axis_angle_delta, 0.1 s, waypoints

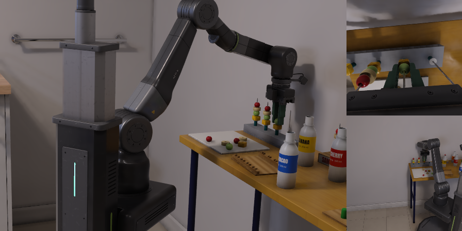R 537 -339 902, 0 0 -100, -65 -76 0, 23. Base. Camera -1405 -838 1352, 88 41 -22, 43 -90 4

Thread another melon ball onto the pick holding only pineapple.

position: 0.0 0.1 0.1; rotation: -0.79 -0.61 0.09 0.1; gripper: 3.3
base: 0.1 0.0 0.0
